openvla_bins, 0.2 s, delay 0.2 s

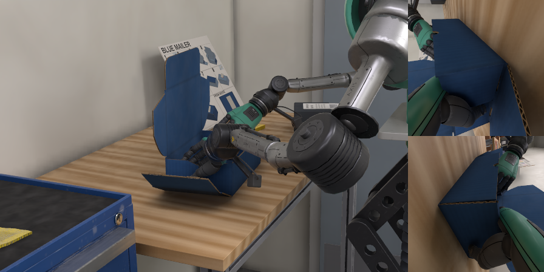R 54 37 1579, -62 71 33, -32 16 -93, 5, tips 14 37 122, 21 57 124, 4 58 124, -12 59 121, -28 60 109. L -33 99 1374, -71 55 44, -40 20 -90, 0, tips 21 -41 124, 26 -54 125, 4 -50 125, -12 -48 120, -28 -51 109. Base. Camera 484, -3 -96 -26

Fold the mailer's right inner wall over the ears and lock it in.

128 132 129 128 127 129 0 127 129 128 128 128 128 128 128 128 128 129 129 128 128 128 128 128 128 128 128 128 0 128 129 129 128 129 127 128 129 127 128 128 128 129 129 128 128 128 128
